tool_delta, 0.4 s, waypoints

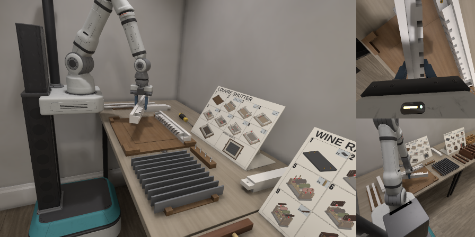R -173 323 1092, 0 100 1, 100 0 1, 40. Base. Camera 445, 3 32 95, 100 -9 0

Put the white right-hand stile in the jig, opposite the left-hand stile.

R389440538499500451460 B500500500
